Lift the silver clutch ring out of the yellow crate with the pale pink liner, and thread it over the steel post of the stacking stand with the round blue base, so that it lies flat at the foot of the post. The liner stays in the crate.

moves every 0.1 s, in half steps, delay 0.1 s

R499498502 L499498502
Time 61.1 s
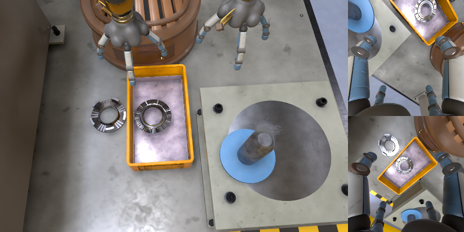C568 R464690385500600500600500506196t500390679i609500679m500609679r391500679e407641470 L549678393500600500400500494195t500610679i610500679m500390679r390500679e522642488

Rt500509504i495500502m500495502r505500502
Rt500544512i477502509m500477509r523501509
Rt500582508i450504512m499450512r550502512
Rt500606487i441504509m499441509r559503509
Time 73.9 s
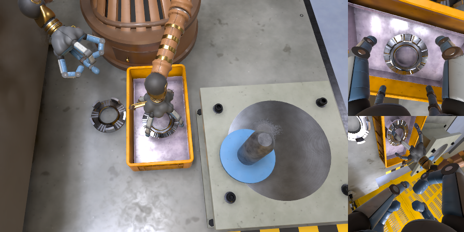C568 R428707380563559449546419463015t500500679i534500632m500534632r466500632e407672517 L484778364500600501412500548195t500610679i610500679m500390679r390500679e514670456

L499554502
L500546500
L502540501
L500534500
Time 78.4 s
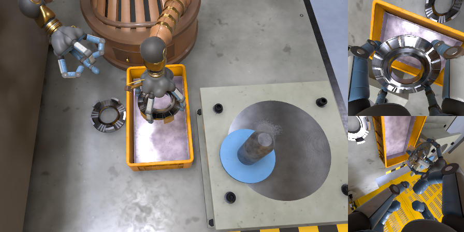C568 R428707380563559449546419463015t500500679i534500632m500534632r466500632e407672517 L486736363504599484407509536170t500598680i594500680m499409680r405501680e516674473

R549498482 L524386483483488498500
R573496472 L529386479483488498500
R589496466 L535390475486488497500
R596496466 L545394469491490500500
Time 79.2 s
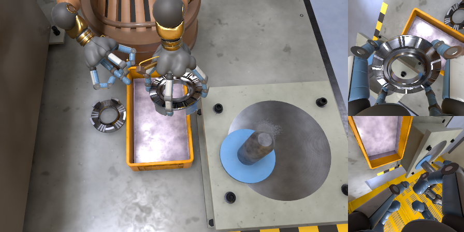C568 R462706366563559450546419463015t500500679i534500632m500534632r466500632e405675503 L505692350507595470402513517170t500598680i594500680m499409680r405501680e518672461

R595496463 L580436448499490502500
R595494463 L583446446498488504500
R595494463 L586454445500488504500e530474437
R595496463 L588462446503490504500
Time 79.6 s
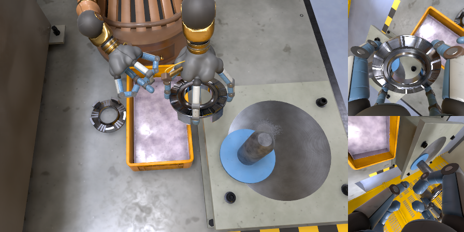C568 R481706358563559450546419463015t500500679i534500632m500534632r466500632e404676493 L521682340507595471401511510170t500598680i594500680m499409680r405501680e521668450

R593496462 L589468444503490504500
R593494462 L587474443503490504500
R593494462 L590476442504488504500
R593494462 L591480445504488504500
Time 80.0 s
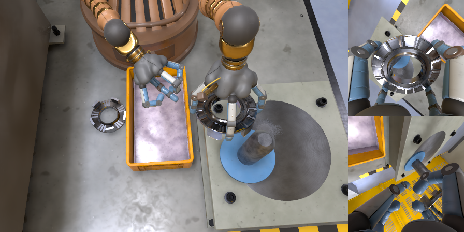C568 R503706350563559449546419463015t500500679i534500632m500534632r466500632e406676475 L541679327506597475400507503170t500598680i594500680m499409680r405501680e528660436

R592494459 L588482446503490504500
R591494457 L583482448504490502500
R589494457 L574482450504490502500
R582494457 L557482462504492502500
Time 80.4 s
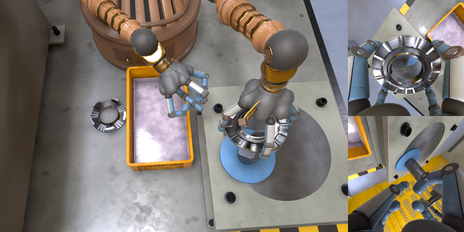C568 R524706340563559449546419463015t500500679i534500632m500534632r466500632e411671455 L561679314505598480400504494170t500598680i594500680m499409680r405501680e535649421

R573494458 L539480477502494501500
R556492465 L514480489
R536492478 L500482500
R514494489
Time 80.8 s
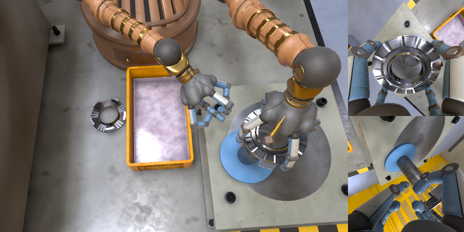C568 R541705331563559449546419463015t500500679i534500632m500534632r466500632e420664439 L571678308504599484401502490170t500598680i594500680m499408680r405501680e540642414

hold
hold
hold
hold
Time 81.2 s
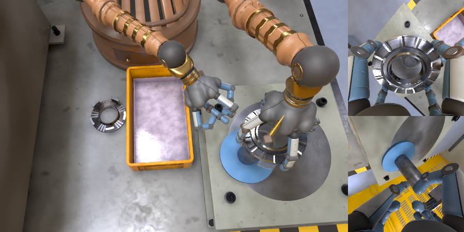C568 R542705330563559449546419463015t500500679i534500632m500534632r466500632e422663437 L571678308505598483401503490170t500598680i594500680m499409680r405501680e540642415

hold
R497496501
hold
R497496501
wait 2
R498494504 L496498503504500502500
R497494505 L496514503508500502500
R497496505 L496526504510500503500
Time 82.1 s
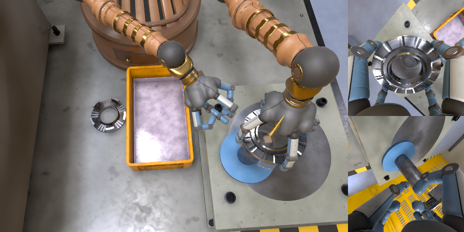C568 R542705330563559449546419463015t500500679i534500632m500534632r466500632e421663437 L571679308504599484401503490170t500598680i594500680m499408680r405501680e540642414

R498494504 L496530504510500503500
R502494501 L498532504508500502500
R508498497 L499532502507500504500
R515500492 L500532500511500505500
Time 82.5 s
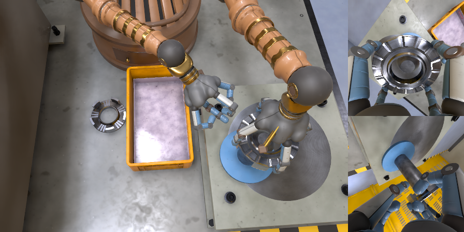C568 R542704330563559449546419463015t500500679i534500632m500534632r466500632e421663437 L570690308502600492401501490170t500598680i594500680m499409680r405501680e540640412

R521500486 L500530500513500509500
R523500480 L500526500514500512500
R526500480 L503522499514500516500
R526494480 L503516499514500516500
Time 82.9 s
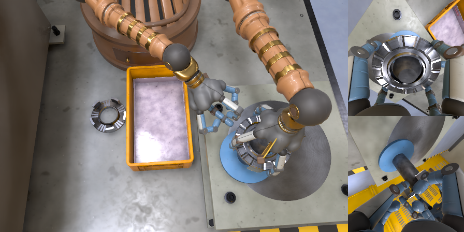C568 R547705327563559449546419463015t500500679i534500632m500534632r466500632e425660433 L570701308496600503401496490170t500598680i594500680m499408680r405501680e543632407

R522488482 L503508499509500513500
R518484487 L501502498506500510500
R514480489 L500496500504500506500
R508482493 L501486503
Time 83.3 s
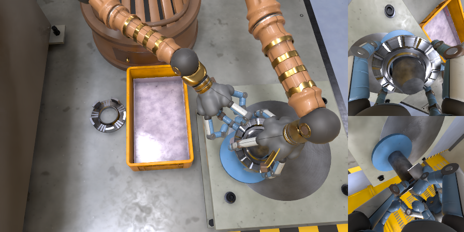C568 R552704322563559449546419463018t500498680i534500632m500534632r466500632e430655428 L570707308485598513402486489170t500598680i594500680m499408680r405501680e549615397

Rt500505497
Rt500507496 L499486502498500499500
Rt500508496
hold
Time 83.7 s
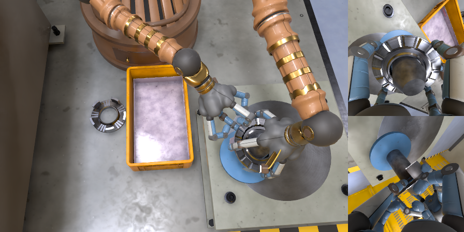C568 R553703322563559449546419463021t500494681i534500632m500534632r466500632e431654427 L570708308483598514402484489170t500598680i594500680m499408680r405501680e551610395

L498484508500500500500
Rt500510495
Rt500511494
R500492500t500511494
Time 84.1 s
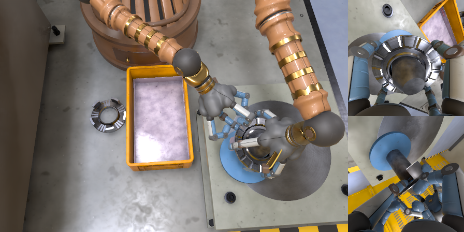C568 R554703322563559449546419463019t500496681i534500632m500534632r466500632e431654426 L570707309482597514402483489170t500598680i595500680m500408680r405500680e551609394

Rt500511494 L498484508498500499500
Rt500511494
hold
L496488504
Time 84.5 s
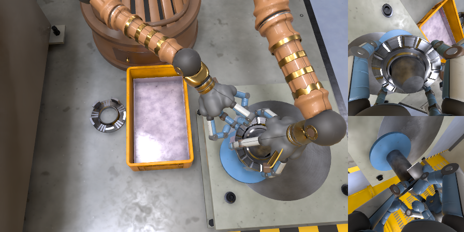C568 R554703322563559450546419463016t500500679i534500632m500534632r466500632e431654427 L570707309481597514402483488170t500597680i595500680m500408680r405500680e551611395

hold
Rt500508495 L495498506t500484502i474500502m500526502r526500502
R499486497 Lt500501500i500500501m500501500r500501500
R501484498t500509494 L497494505i501500500m500499500r499500500
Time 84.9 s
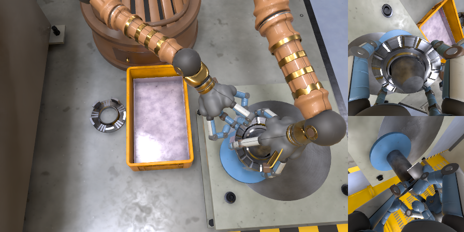C568 R553704322563559450546420463016t500499679i534500632m500534632r466500632e431655427 L570707309481597515402483488170t500597680i595500680m500407680r405500680e551610395

Lt500502500m499500500r498501500
R500486500t500512493 Lt500502500i499500500m499501500r498500500
Rt500514492 L496500507t500502500i500500501m500500501r498500500
R498494499t500515491 Lt500507499i508500500m500491500r491500500
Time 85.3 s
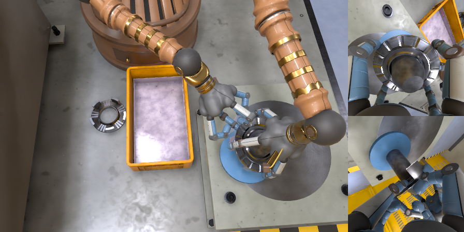C568 R554703322563559449546419463020t500495681i534500632m500534632r466500632e431654426 L570706309482597514402483489178t500601680i599500679m500404680r403500680e551611395

R498504499t500516490 Lt500509499i511500500m500485500r489500500
R497516501t500516490 L496496507500500500500i508500499m500489499r491500499
R497530501t500514491 Lm500496499
R497540501t500513492
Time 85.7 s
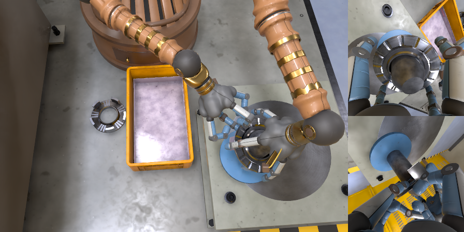C568 R554705322563559449546419463015t500500678i534500632m500534632r466500632e431654426 L570707309482597514402483489195t500610679i610500679m500390679r392500679e551610395

R497544501
R498544499
R498544499t500512493
R498538499
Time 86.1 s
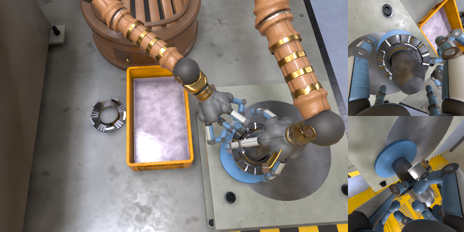C568 R554717322563559449546419463015t500500679i534500632m500534632r466500632e433653426 L570707309482597514402483489195t500610679i609500679m500390679r390500679e551609395

R497530501
R498522499
R497524501t500508494
R499522502500500500500t500508494
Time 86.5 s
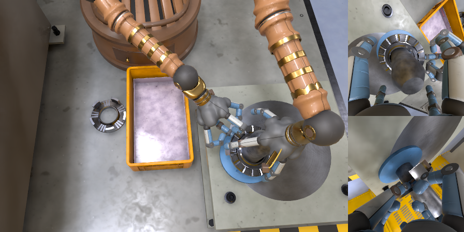C568 R553725321563559449546419463012t500503678i534500632m500534632r466500632e436651425 L570707309482597514402483489195t500610679i609500679m500390679r390500679e551610395

R501518503
R501520503t500510494
R499522502
R499518502
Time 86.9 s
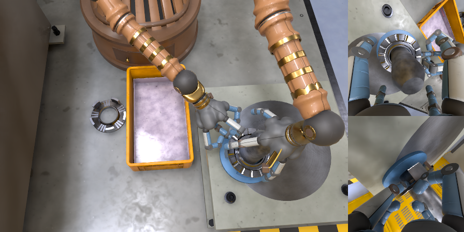C568 R554732321563559449546419463015t500500678i534500632m500534632r466500632e439649423 L570707309482597514402483489195t500610679i609500679m500390679r390500679e551610395

R499512502t500512493
R500510504
R499506502t500512493
R497504501
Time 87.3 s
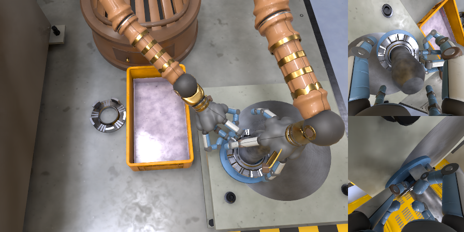C568 R554737321563559449546419463014t500501678i534500632m500534632r466500632e443645421 L570707309482597514402483489195t500610679i609500679m500390679r390500679e551610395

Rt500508495
Rt500505497
R497494505
R497494505t500503498
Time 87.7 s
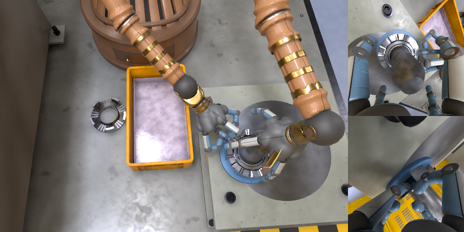C568 R554738321563559449546419463010t500506676i534500632m500534632r466500632e445643420 L570707309482597514402483489195t500610679i609500679m500390679r390500679e551610395

Rt500503498
Rt500502499
R496494507t500501500 L499494506
R488494514t500500499 L502488501497500496500
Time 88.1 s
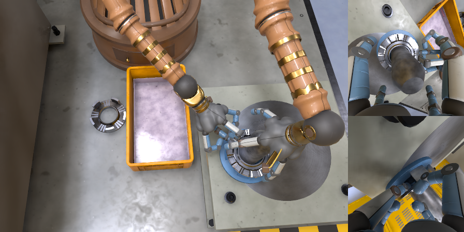C568 R554738321563559449546419463010t500505676i534500632m500534632r466500632e445643420 L570707309482597514402483489195t500610679i609500679m500390679r390500679e551610395

R478496520t500502498 L501478498493500492500
R469498527t500501499 L497466501494500490500
R464494531t500499501 L499454502494500490500
R459488533t500497502 L502442501493500492500
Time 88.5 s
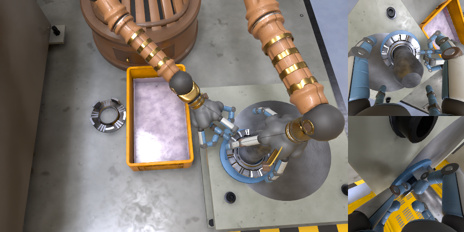C568 R549738325563559449546419463010t500505676i534500632m500534632r466500632e437651426 L570701308487599510401488490195t500610679i610500679m500390679r390500679e547620399

R458482535t500496502 L502438501495500493500
R452468541t500497502 L503434499495500493500
R445452546 L504434497494500490500
R445444546 L503440499494500490500
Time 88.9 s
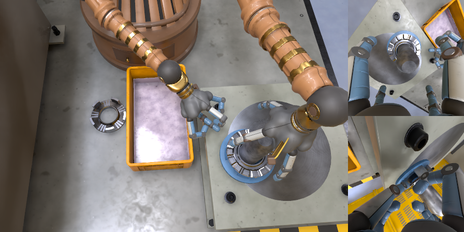C568 R538732334563559449546419463015t500500679i534500632m500534632r466500632e423663438 L572688307493600504401494490195t500610679i610500679m500390679r390500679e545627403

R451444540 L500448500495500493500
R464456531 L501462498496500494500
R476468521 L500472500498500495500
R487484512 L500484500
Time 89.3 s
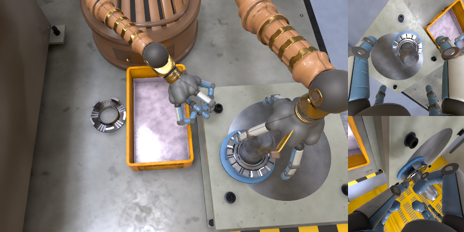C568 R528721341563559449546419463015t500500679i534500632m500534632r466500632e414670453 L572678306499600500400499490195t500610679i610500679m500390679r390500679e543629404

hold
hold
hold
L499496502498500499500
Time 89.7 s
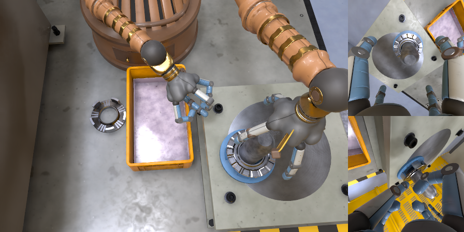C568 R527720342563559449546419463015t500500679i534500632m500534632r466500632e413671455 L572677306500600500400500490195t500610679i610500679m500390679r390500679e543629404

hold
hold
R501498503
hold
hold
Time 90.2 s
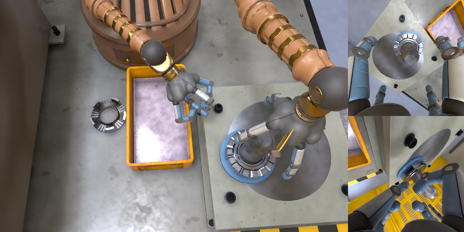C568 R528720342563559449546419463015t500500679i534500632m500534632r466500632e413671455 L572677306500600500400500490195t500610679i610500679m500390679r390500679e543629404

hold
hold
hold
hold
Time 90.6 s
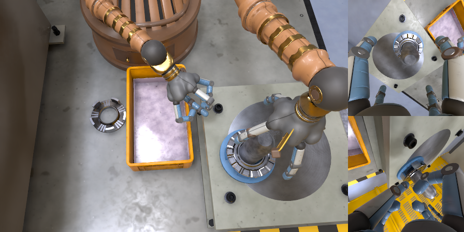C568 R528720342563559449546419463015t500500679i534500632m500534632r466500632e413671455 L572677306500600500400500490195t500610679i610500679m500390679r390500679e543629404

hold
hold
hold
hold
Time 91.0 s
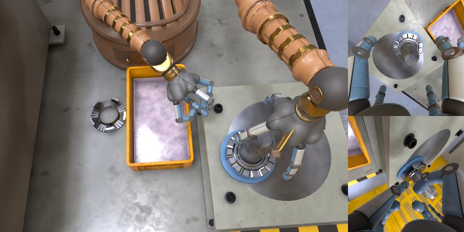C568 R528720342563559449546419463015t500500679i534500632m500534632r466500632e413671455 L572677306500600500400500490195t500610679i610500679m500390679r390500679e543629404

done
